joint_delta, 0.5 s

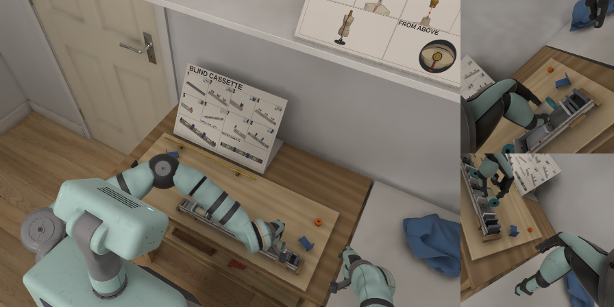R joints 23 117 -33 113 130 -31 -12, 441 -428 142, 0 -1 -100, 91 42 0, 74, tips 13 -4 104, 17 81 107, 3 83 105. L joints 117 -1 -94 75 91 -83 136, 444 -226 104, -1 -12 -99, -100 0 1, 10, tips 13 -23 104, 13 -54 105, 5 -38 53. Torso joints 206. Base. Camera -39 -340 1128, 54 31 -78, 50 -87 0

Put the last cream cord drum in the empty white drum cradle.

R505507495502512502490501t500500500i500503498m500500500 L474488523488473480505490t501485495i502515495m500500500 T498 B500500500
